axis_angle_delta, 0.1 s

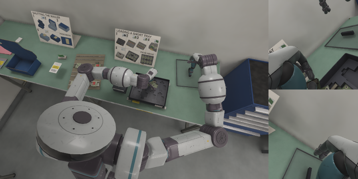R 788 -484 237, 0 0 -100, 100 0 0, 119, tips 21 -14 152, 30 130 154, 6 130 155. L 671 -198 130, 25 -1 -97, -92 29 -24, 0, tips 24 -43 133, 27 -71 136, 9 -55 80. Base. Camera 103 -201 1112, 39 11 -91, 25 -97 -1

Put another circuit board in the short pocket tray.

right position: 0.0 0.0 0.0; rotation: 0.70 -0.71 0.09 0.1; thumb: 0.0 0.0 0.0; middle: 0.0 0.0 0.0
left position: 0.7 -6.0 -0.3; rotation: -0.25 -0.17 0.95 14.3; thumb: 0.0 -0.4 -0.2; index: 0.0 0.3 -0.2; middle: 0.0 0.0 0.0
base: 0.0 0.0 0.0
